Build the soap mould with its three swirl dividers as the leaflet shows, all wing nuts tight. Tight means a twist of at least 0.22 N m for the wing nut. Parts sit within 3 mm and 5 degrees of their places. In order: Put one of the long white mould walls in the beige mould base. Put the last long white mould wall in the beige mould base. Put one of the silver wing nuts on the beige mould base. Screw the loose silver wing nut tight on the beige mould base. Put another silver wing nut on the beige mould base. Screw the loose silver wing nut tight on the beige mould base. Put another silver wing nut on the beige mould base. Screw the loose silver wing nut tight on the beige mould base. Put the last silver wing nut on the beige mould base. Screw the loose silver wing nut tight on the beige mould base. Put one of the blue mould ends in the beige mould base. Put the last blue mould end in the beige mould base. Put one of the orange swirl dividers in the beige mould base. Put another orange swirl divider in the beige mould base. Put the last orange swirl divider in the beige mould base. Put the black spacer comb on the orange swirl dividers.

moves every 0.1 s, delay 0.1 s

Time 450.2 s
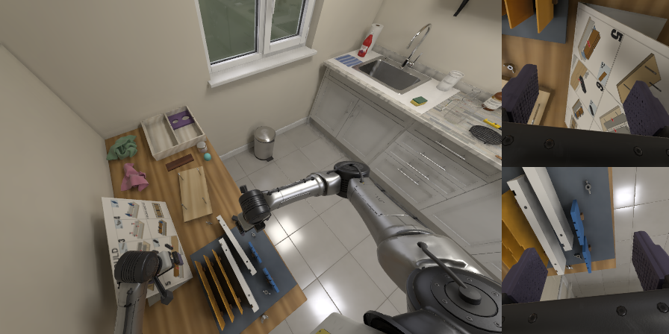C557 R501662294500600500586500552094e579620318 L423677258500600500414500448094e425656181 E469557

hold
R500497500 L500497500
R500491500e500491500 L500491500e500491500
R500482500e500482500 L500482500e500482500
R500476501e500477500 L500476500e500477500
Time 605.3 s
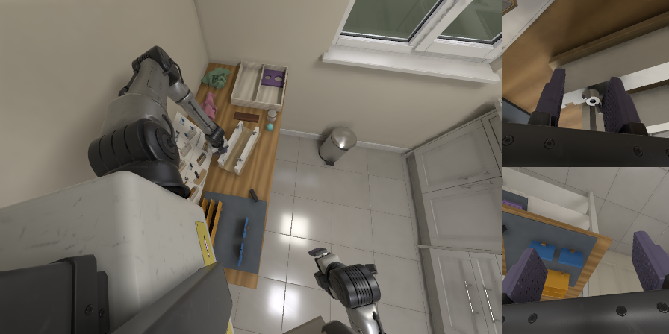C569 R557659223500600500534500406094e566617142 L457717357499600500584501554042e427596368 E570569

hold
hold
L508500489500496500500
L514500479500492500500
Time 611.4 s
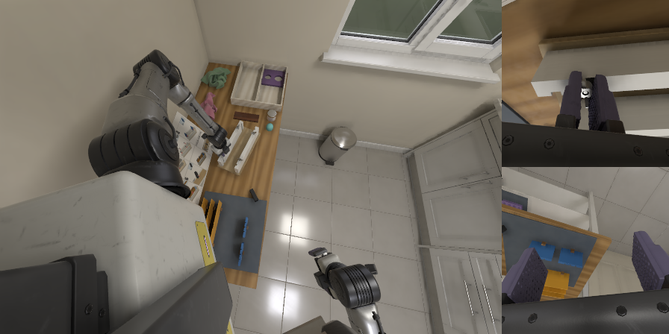C569 R557659223500600500534500406094e566617142 L461718356500600500568500573012e427598367 E570569

L500500500500527500500
L500500500500523500500
L500500500500514500500
hold
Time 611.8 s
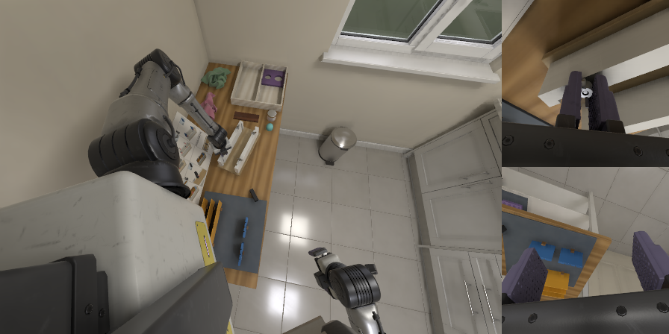C569 R557659223500600500534500406094e566617142 L461718356500600500589500546012e428598368 E570569

hold
L500500500500501500522
hold
hold
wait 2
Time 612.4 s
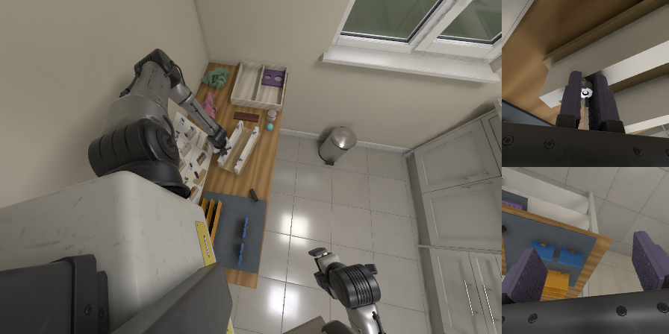C569 R557659223500600500534500406094e566617142 L461718356500600500589500545014e428598368 E570569

hold
hold
hold
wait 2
L500493500
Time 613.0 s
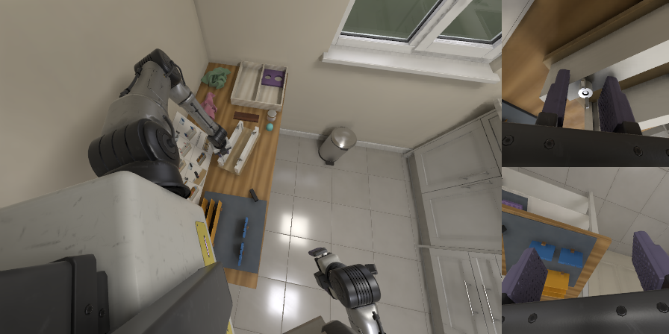C569 R557659223500600500534500406094e566617142 L461718356500600500590500544034e428598368 E570569

L500486499
L502477496500501500500
L504472488500503500500
L509478473500505500500
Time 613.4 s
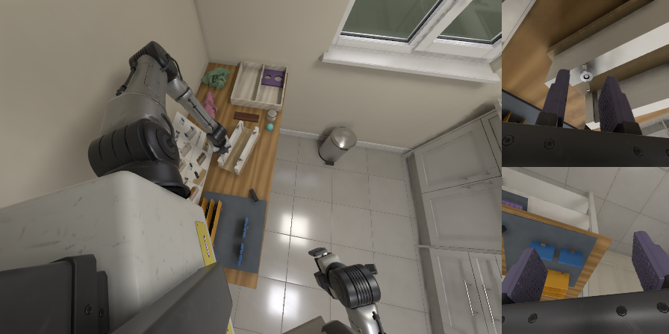C569 R557659223500600500534500406094e566617142 L461710354500600500590500543034e427593369 E570569

L512490459500507500492
L516498449499509500500e508519497
L517500446499510500500
L519500446500510500500
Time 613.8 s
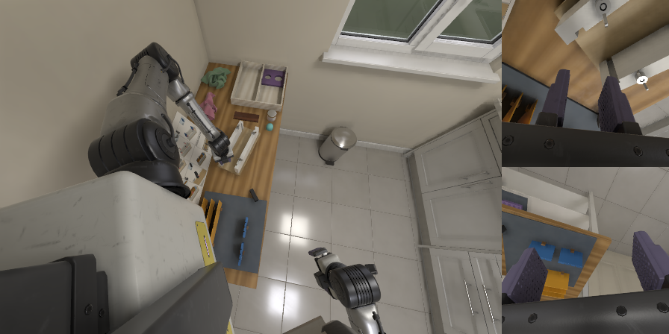C569 R557659223500600500534500406094e566617142 L467706337500600500594500533034e427594369 E570569

L518500444500509500500
L518500445500509500500
L517500445500510500500
L518500445500510500500
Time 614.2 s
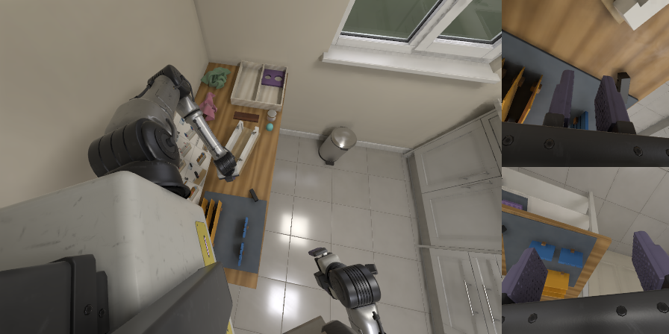C569 R557659223500600500534500406094e566617142 L474706314500600500598500519026e432608365 E570569

L518500445500510500500
L518500445500510500500
L518500445500510500500e527539473
L518501445500509500500e530537470
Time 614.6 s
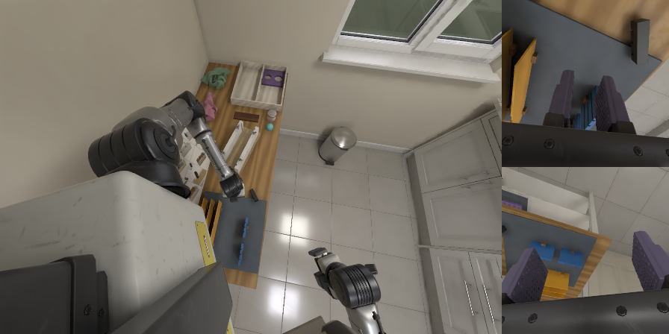C569 R557659223500600500534500406094e566617142 L482706290500600500600500504026e441625355 E570569

L518501446500509500500
L517500446499510500500
L517502448500510500500
L514510457500507500500
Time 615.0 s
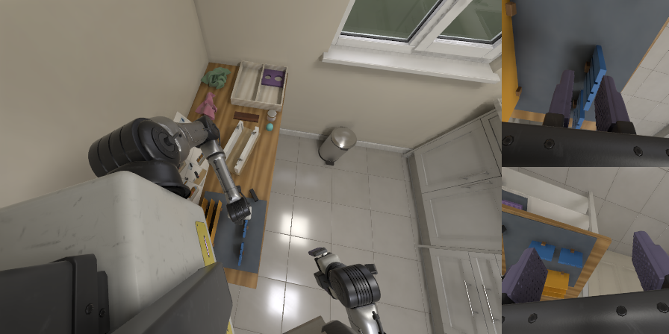C569 R557659223500600500534500406094e566617142 L489706267500600500600500490026e453641341 E570569

L510519468500505500500
L504520484500503500500
L502516494
L500509499
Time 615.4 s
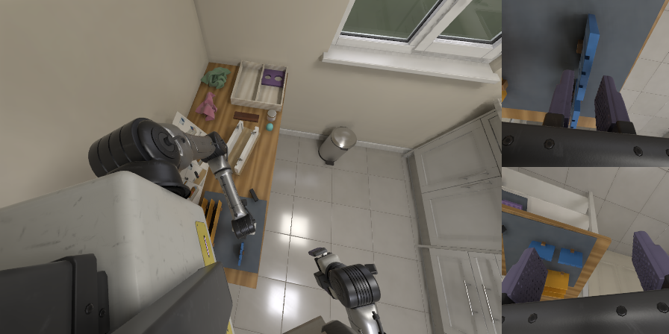C569 R557659223500600500534500406094e566617142 L493713256500600500599500484026e460649329 E570569

hold
hold
hold
L501505501
L501511502
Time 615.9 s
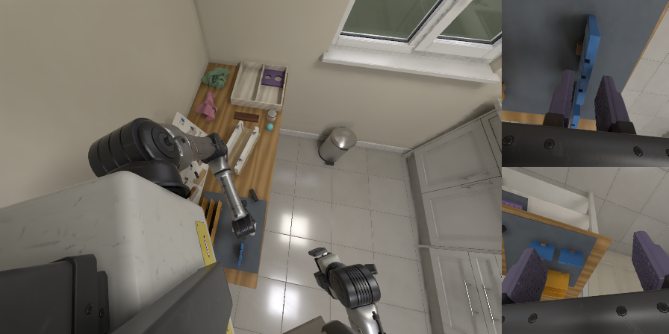C569 R557659223500600500534500406094e566617142 L493715256500600500599500484026e460649328 E570569

L501518501
L500522500
L500520500
L500515500
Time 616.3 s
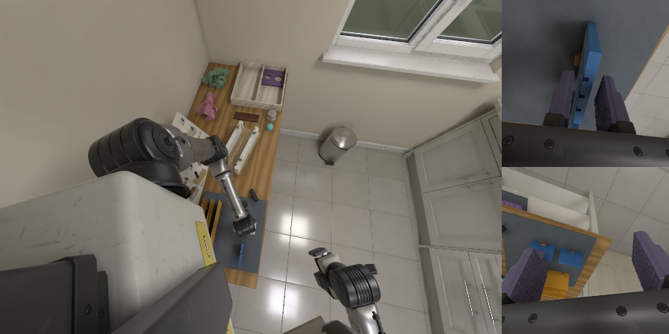C569 R557659223500600500534500406094e566617142 L493723256500600500599500484026e460650326 E570569

L500508500
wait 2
L500500501500500500474
hold
L500500500
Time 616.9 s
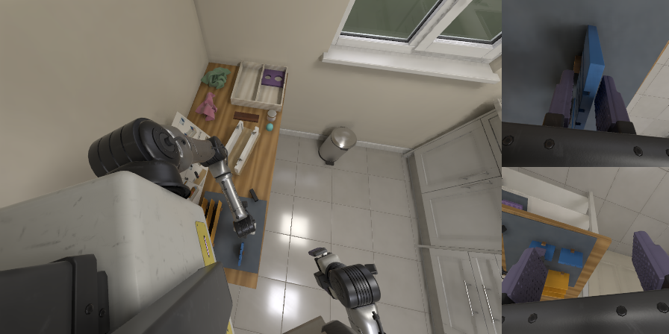C569 R557659223500600500534500406094e566617142 L493726256500600500599500484026e460651325 E570569

hold
hold
hold
hold
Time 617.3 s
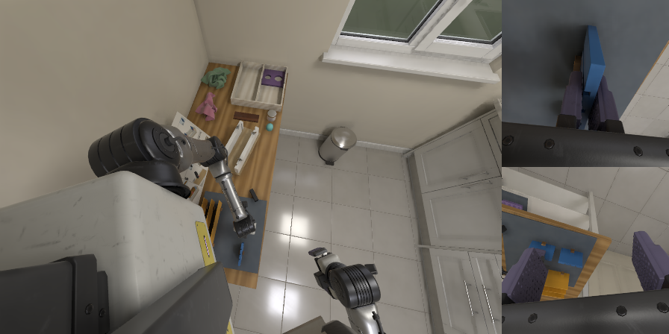C569 R557659223500600500534500406094e566617142 L493726256500600500599500484011e460651325 E570569

hold
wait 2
L500493500
L500484500
L500471500
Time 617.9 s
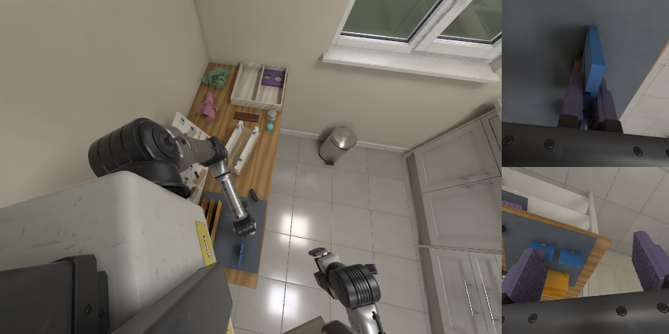C569 R557659223500600500534500406094e566617142 L493725256500600500599500484009e460651325 E570569

L501461501
L501455506500499500500
L501455513500497500500
L500461526500493500500
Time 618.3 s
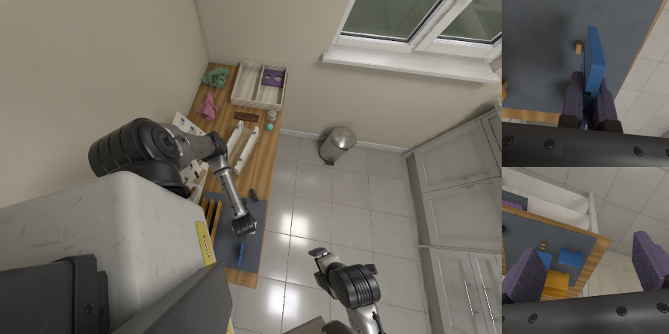C569 R557659223500600500534500406094e566617142 L494710257500600500599500484009e460648330 E570569

L500469539500490500500
L501482551500487500500
L501493556500485500500
L501499559500485501500
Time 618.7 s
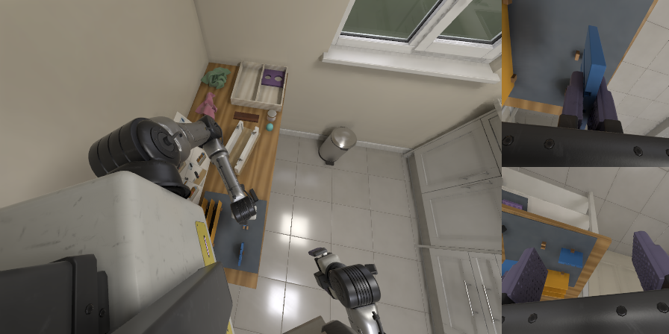C569 R557659223500600500534500406094e566617142 L494697272500600500600500498009e455639343 E570569

L501500559500485500500
L501500560501485500500
L500500559500485500500
L501500559500484500500
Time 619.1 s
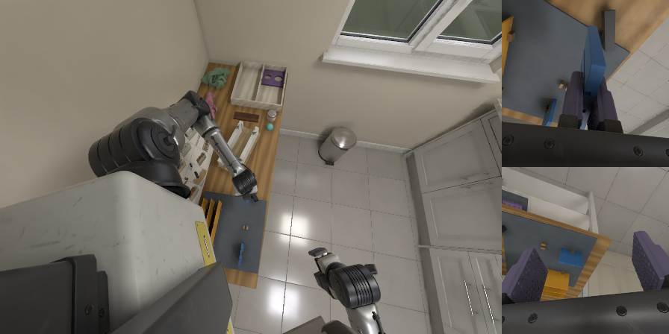C569 R557659223500600500534500406094e566617142 L494696297500600500598500520009e445624357 E570569

L501500560500484500500
L501500559500485500500
L501499559501485500500
L501499559501485500500
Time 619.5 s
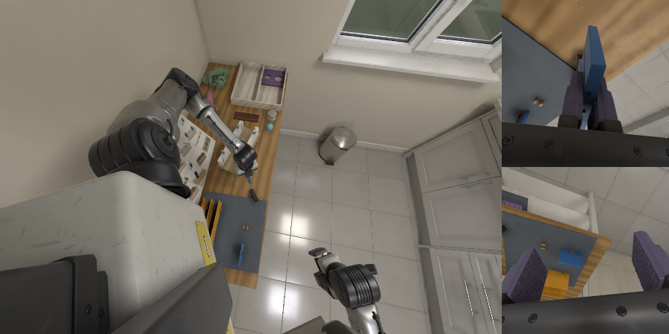C569 R557659223500600500534500406094e566617142 L494696322500600499591500542009e438609365 E570569

L501500559500485500500
L501500559500485500500
L501499559500485500500
L501499559501485500500
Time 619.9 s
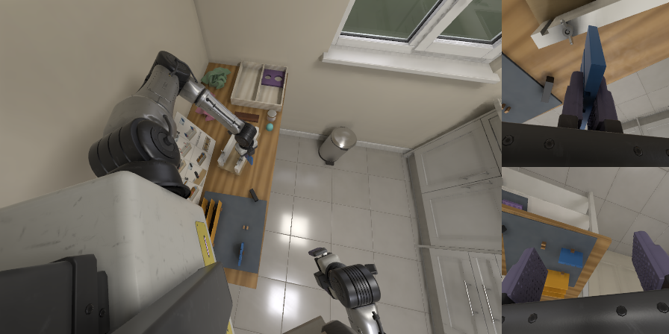C569 R557659223500600500534500406094e566617142 L495696347500600500579500561009e435599369 E570569

L501499560501485500500
L501500559500485500500
L501500559500484500500
L501500559501484500500e508501501
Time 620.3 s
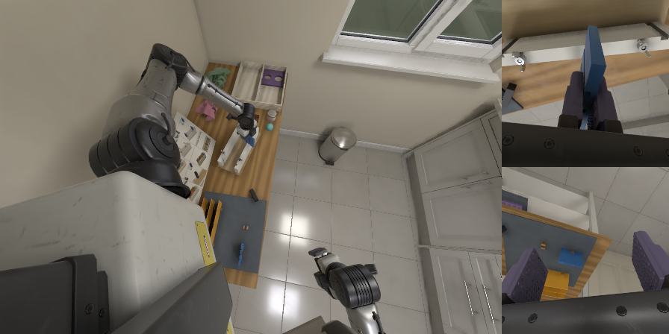C569 R557659223500600500534500406094e566617142 L495696372500600500564501577009e434596370 E570569

L500501557501485500500
L501507549501488500500
L500515536500491500500
L500518519500495500500
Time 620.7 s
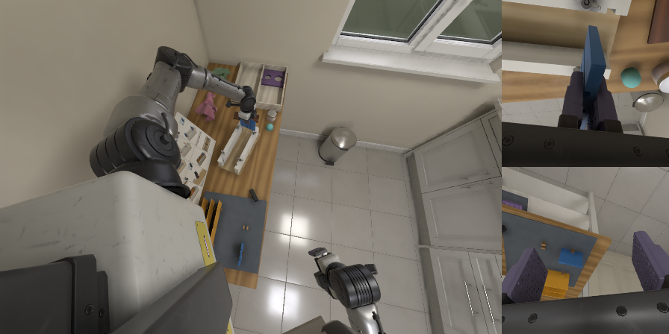C569 R557659223500600500534500406094e566617142 L495697394500600500548500588009e439599370 E570569

L500516508501498500500
L500510501
L500504499
hold
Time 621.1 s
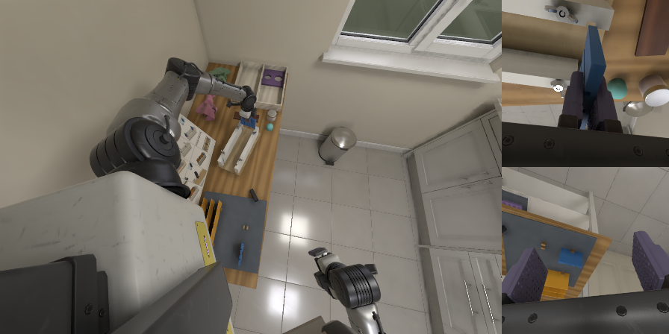C569 R557659223500600500534500406094e566617142 L496703402500600500542500591009e443605368 E570569

hold
L500500500
L499502500500499500500
L499504499
L500506499
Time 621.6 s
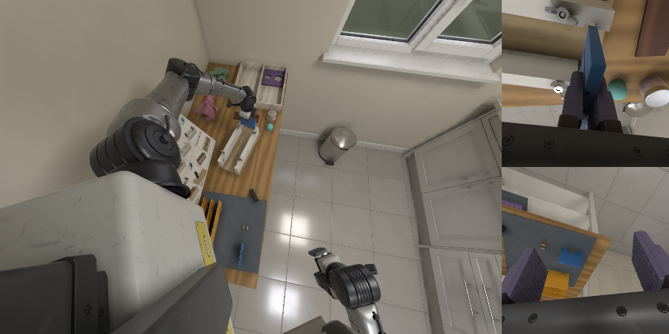C569 R557659223500600500534500406094e566617142 L495704402500600500541500591009e443605368 E570569

L500505499
L500504500
L499503500
L500502500
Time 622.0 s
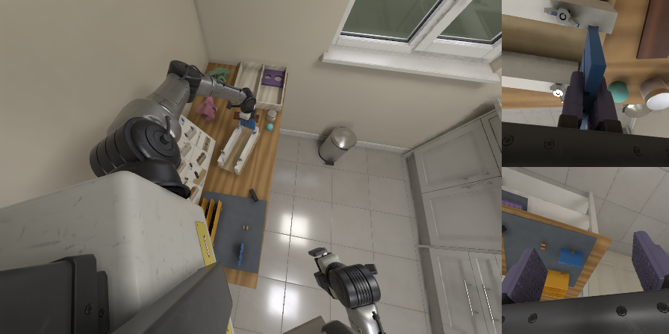C569 R557659223500600500534500406094e566617142 L495706401500600500541500591009e443606367 E570569

hold
hold
hold
L500505500
L500512500
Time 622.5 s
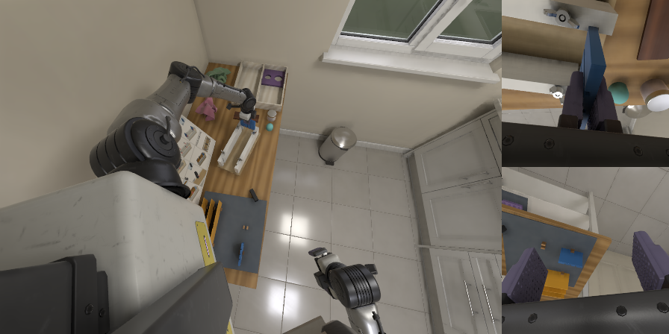C569 R557659223500600500534500406094e566617142 L495707401500600500541500591009e444607367 E570569

L500520499
L500525499
L500528500
L500526500
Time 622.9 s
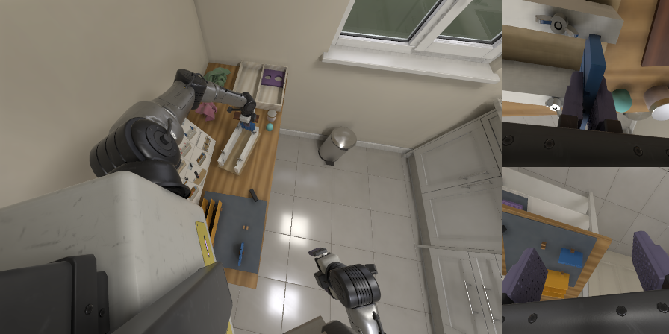C569 R557659223500600500534500406094e566617142 L495714401500600500541500591009e447613364 E570569

L500518499
L500510500
hold
hold
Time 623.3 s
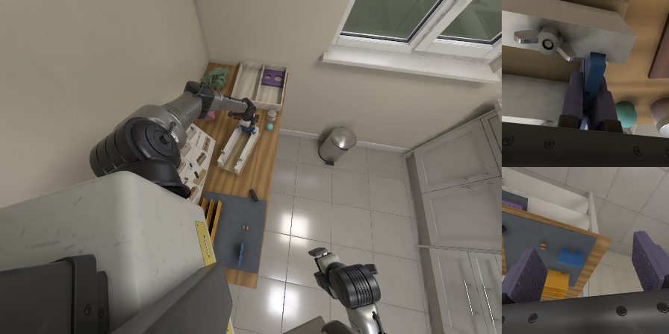C569 R557659223500600500534500406094e566617142 L495722401500600500541500591009e452620360 E570569

hold
hold
L500501500500500500514
L500501500500500500511
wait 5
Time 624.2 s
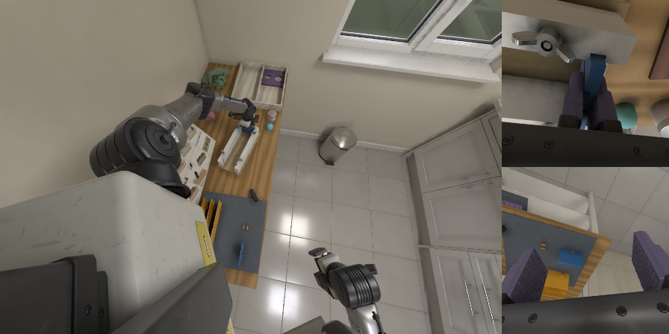C569 R557659223500600500534500406094e566617142 L495723401500600500541500591009e453620360 E570569

hold
hold
hold
L500493500
L500485500
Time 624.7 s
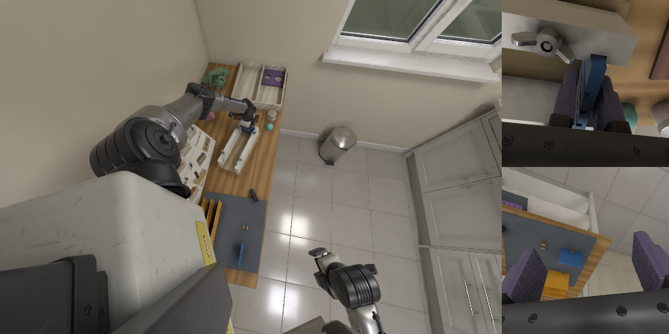C569 R557659223500600500534500406094e566617142 L495723401500600500541500591020e453620360 E570569

L499473499500499500500
L500466494500498500500
L499470482499494500500e479469515
L499480467499490500506
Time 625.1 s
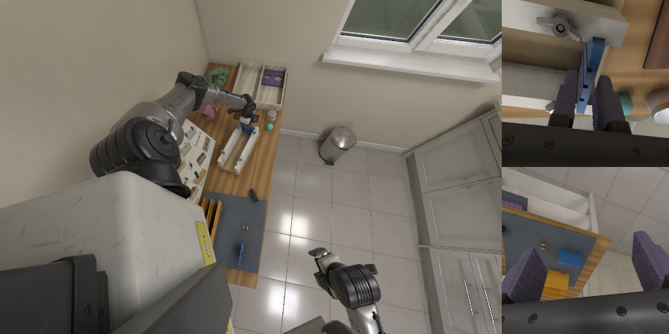C569 R557659223500600500534500406094e566617142 L495713400500600501540499592020e446612365 E570569

L498491453499487500500
L498497445499484500500
L498501442499483500500
L498501442500483500500
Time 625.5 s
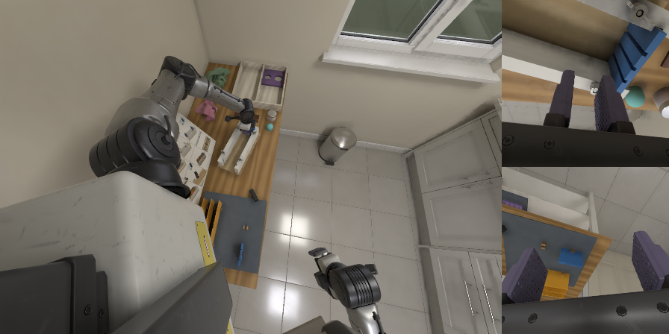C569 R557659223500600500534500406094e566617142 L494707383500600500522500597026e438603368 E570569

L498501442500483500500
L498500441499482500500
L498500442499482500500
L498500442500482500500
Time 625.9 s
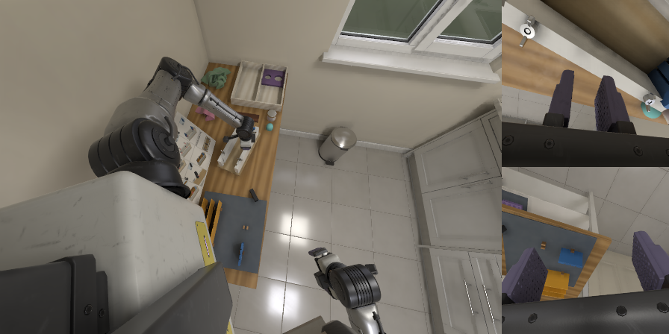C569 R557659223500600500534500406094e566617142 L493707358500600500497500600026e435604367 E570569

L498500442500482500500
L498501442499482500500
L497501443499483500500
L497500443500483500500e502526484
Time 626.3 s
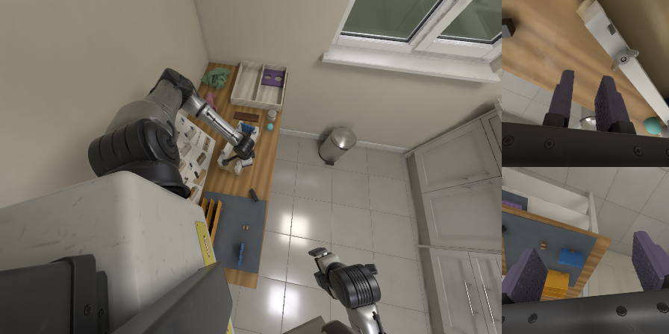C569 R557659223500600500534500406094e566617142 L493707337500600500475500597026e434612363 E570569

L498500442500483500500
L499500442500483500500
L498501442500482500500
L497500443500482500500
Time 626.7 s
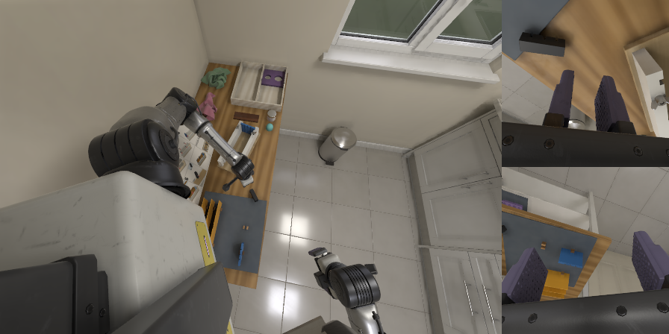C569 R557659223500600500534500406094e566617142 L492707312500600500451500587026e435625355 E570569

L497500443499483500500
L498500442499483500500e502534463
L498500442500483500500
L498500442500483500500
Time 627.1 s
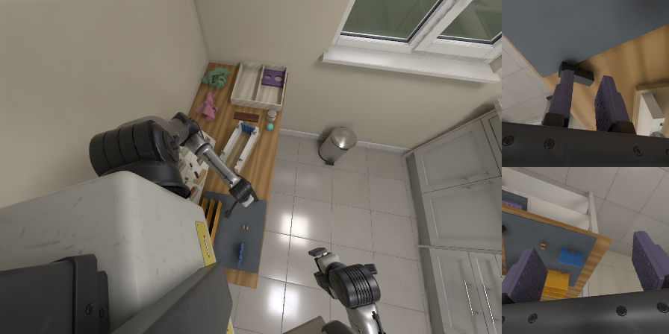C569 R557659223500600500534500406094e566617142 L491707285500600500428500570026e434639340 E570569

L497500443500483500500
L498500443500483500500e499526449
L498500442500483500500e500523447
L498500442500483500500e499519445
